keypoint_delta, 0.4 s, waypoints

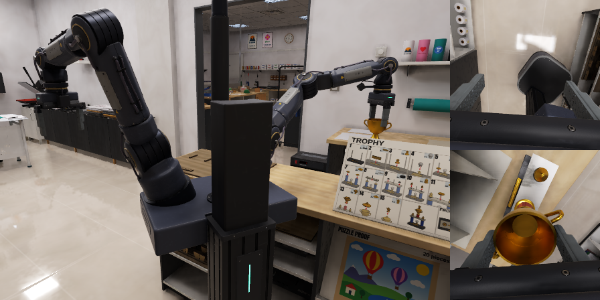R 637 194 1130, 0 100 0, -5 0 100, 77. L -542 177 899, 0 100 0, 57 0 82, 110. Base. Camera 1361, 0 27 96, 100 0 0

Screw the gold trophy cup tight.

R501501501500500483499500517 L500500501 B500500500
